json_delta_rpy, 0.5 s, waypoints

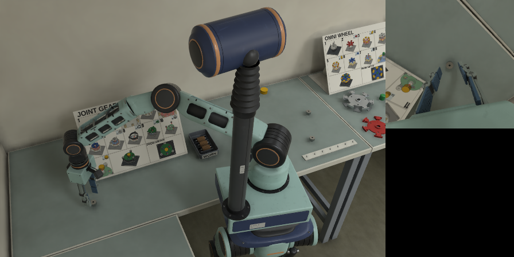R 191 625 64, 0 -1 -100, -91 41 -1, 52. Base. Camera -778 364 1224, 73 -10 -67, -16 -99 -2

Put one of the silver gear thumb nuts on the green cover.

{"arm": {"position": {"x": 0.8, "y": 2.1, "z": -9.0}, "rotation": {"roll": 0.7, "pitch": -0.3, "yaw": 0.0}}}
